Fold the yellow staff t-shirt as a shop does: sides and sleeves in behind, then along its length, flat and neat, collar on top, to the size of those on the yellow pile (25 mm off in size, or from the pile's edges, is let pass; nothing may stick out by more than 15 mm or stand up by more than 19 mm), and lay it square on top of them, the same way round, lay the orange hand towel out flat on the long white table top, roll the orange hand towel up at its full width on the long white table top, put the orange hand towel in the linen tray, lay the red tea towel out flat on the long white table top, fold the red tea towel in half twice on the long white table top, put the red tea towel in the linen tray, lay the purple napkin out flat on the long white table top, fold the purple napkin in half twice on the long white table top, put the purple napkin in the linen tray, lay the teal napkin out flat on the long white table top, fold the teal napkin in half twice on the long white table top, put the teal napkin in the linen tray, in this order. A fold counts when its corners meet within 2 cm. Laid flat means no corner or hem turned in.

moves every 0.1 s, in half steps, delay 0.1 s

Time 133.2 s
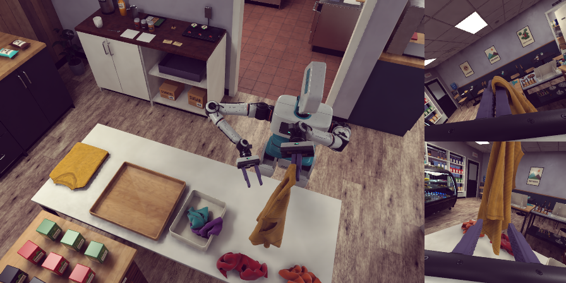C550 R565854457516509402401499484059e501822572 L580740399477496403408535520003e657782481

R553514459490530498500
R549514463490528498500
R532508477494518498505
hold
hold
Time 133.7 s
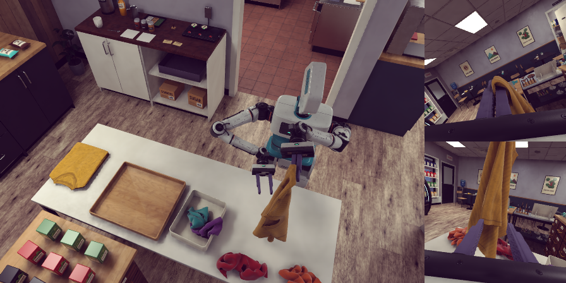C550 R575856449497503400400500503054e510828542 L580740399477496403408535520003e657782480

R498500502 L498498502
hold
hold
hold
hold
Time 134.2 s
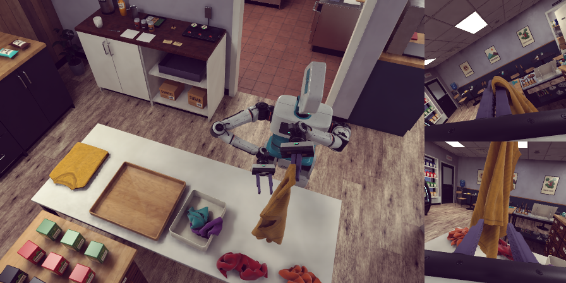C550 R575856450497503400400500503054e510828542 L580739399477496403408535520003e657782481

hold
hold
hold
hold
hold
